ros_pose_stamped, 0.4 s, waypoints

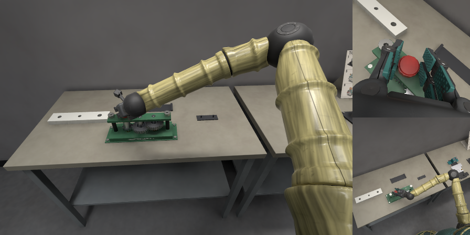R 810 57 152, 74 29 -61, 35 -94 -1, 41. Base. Head -14 40. Camera 131 -22 647, 74 -19 -65, -25 -97 0
pose: {position: {x: 0.8103, y: 0.0574, z: 0.1521}, orientation: {x: -0.882, y: -0.160, z: -0.436, w: 0.083}}
gripper: {position: 0.0406}
base: {forward: 0.0000, left: 0.0000, turn_left: 0.000}
head: {pan: -0.253, tilt: 0.703}

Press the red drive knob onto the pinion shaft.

pose: {position: {x: 0.8103, y: 0.0580, z: 0.1475}, orientation: {x: -0.884, y: -0.160, z: -0.431, w: 0.083}}
gripper: {position: 0.0014}
head: {pan: -0.251, tilt: 0.703}
